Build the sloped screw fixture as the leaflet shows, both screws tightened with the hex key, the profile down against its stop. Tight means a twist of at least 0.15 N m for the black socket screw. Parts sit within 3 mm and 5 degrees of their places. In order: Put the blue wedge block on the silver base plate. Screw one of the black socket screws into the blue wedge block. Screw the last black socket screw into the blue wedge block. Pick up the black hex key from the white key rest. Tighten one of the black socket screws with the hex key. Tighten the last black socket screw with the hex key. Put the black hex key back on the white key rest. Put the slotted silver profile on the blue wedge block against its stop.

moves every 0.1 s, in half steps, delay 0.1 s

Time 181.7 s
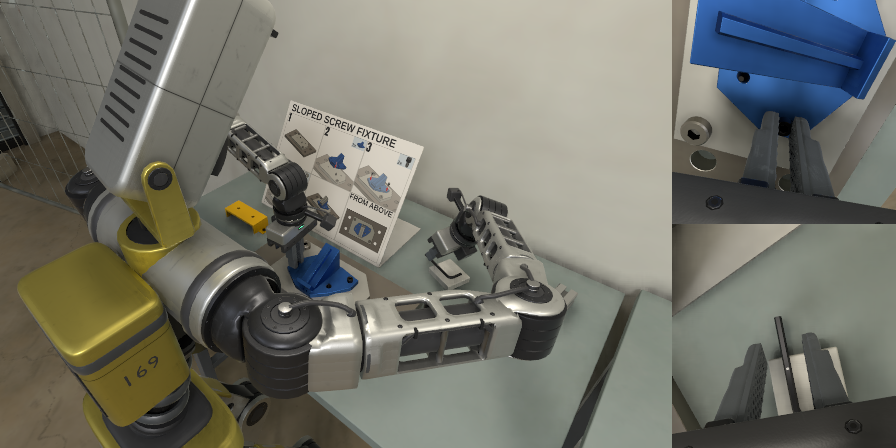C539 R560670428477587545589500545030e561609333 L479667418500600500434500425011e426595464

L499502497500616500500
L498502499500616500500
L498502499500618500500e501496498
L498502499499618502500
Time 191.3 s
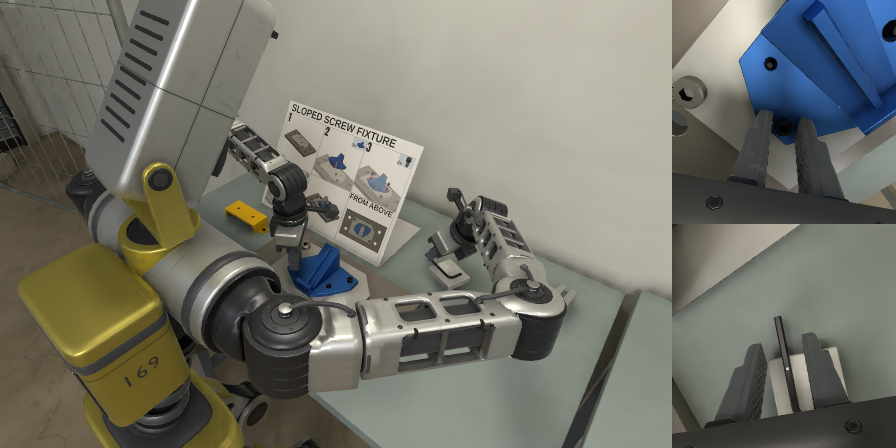C539 R560670428477587545589500545030e561609333 L479667418500600500497500400020e426595464

L500500500500384500500e499500502
L500500500500384500500
L500500500500384500500e500498500
L500500500500384500500
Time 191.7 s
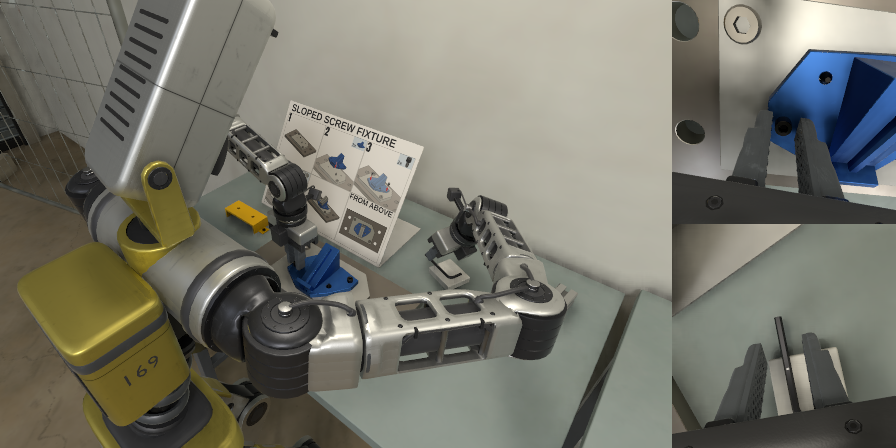C539 R560670428477587545589500546030e561608333 L479667418500600501576500435020e426595464

L500500500500392500500
L500500500500434500500
L500500500500478500500
hold
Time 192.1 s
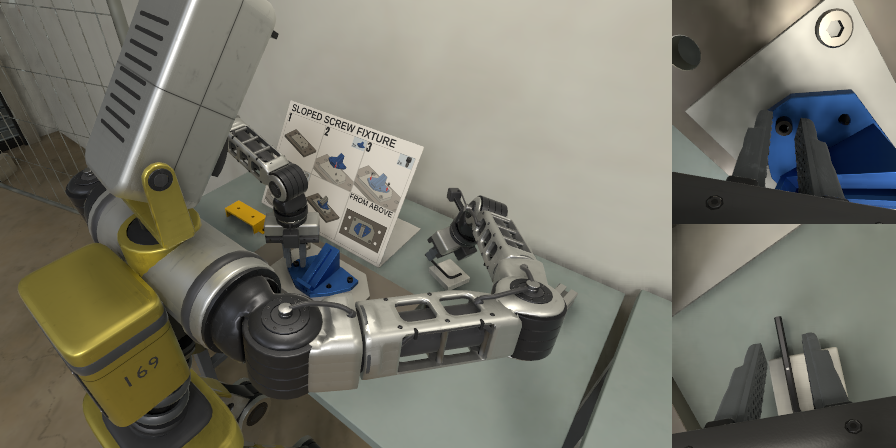C539 R560670428477587545589500546030e561609333 L479667418500600501600500502020e426596464

hold
L500500500500500500489
hold
hold
